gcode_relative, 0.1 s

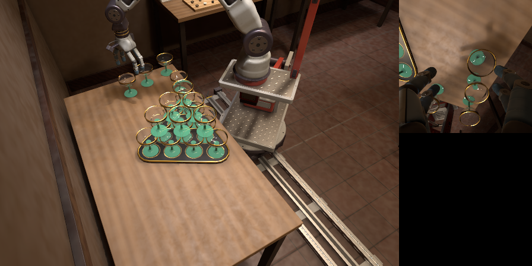R 514 -522 192, 0 1 -100, -22 -97 -1, 103, tips 18 -60 147, 18 60 147, -18 60 147, -18 -59 147. Base. Camera 1377 217 927, -61 -28 -75, -39 92 -2

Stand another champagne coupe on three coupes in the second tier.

G91 G1 X-2.3 Y-12.2 Z-13.0 A0.1 B0.3 C-1.5 S103.9
